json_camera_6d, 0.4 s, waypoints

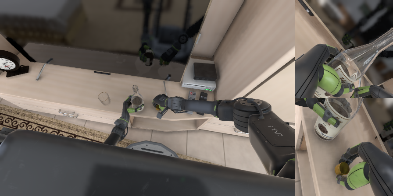R 70 60 854, 0 48 88, -64 -67 37, 24, tips 14 27 124, 23 67 126, 6 66 124, -10 43 56, -22 42 51. L -50 16 813, 85 -46 26, 53 76 -39, 56, tips 15 -12 124, 21 -83 125, 3 -83 125, -13 -84 121, -28 -89 109. Camera 810, 0 -48 -88
{"right": {"position": [0.070, 0.060, 0.854], "rotation": [-0.768, 0.563, -0.306, -0.641, -0.673, 0.369], "gripper": 0.024, "thumb": [0.014, 0.027, 0.124], "index": [0.023, 0.067, 0.126], "middle": [0.006, 0.066, 0.124], "ring": [-0.010, 0.043, 0.056], "little": [-0.022, 0.042, 0.051]}, "left": {"position": [-0.050, 0.016, 0.813], "rotation": [0.014, -0.463, -0.886, 0.528, 0.756, -0.387], "gripper": 0.056, "thumb": [0.015, -0.012, 0.124], "index": [0.021, -0.083, 0.125], "middle": [0.003, -0.083, 0.125], "ring": [-0.013, -0.084, 0.121], "little": [-0.028, -0.089, 0.109]}}

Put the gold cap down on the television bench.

{"right": {"position": [0.069, 0.063, 0.857], "rotation": [-0.768, 0.563, -0.306, -0.640, -0.674, 0.369], "gripper": 0.009, "thumb": [0.015, 0.037, 0.122], "index": [0.022, 0.061, 0.124], "middle": [0.006, 0.061, 0.123], "ring": [-0.010, 0.043, 0.056], "little": [-0.021, 0.041, 0.052]}, "left": {"position": [-0.050, 0.016, 0.812], "rotation": [0.016, -0.464, -0.886, 0.528, 0.756, -0.386], "gripper": 0.042, "thumb": [0.019, -0.065, 0.104], "index": [0.020, -0.052, 0.119], "middle": [0.005, -0.066, 0.121], "ring": [-0.012, -0.076, 0.120], "little": [-0.028, -0.087, 0.110]}}
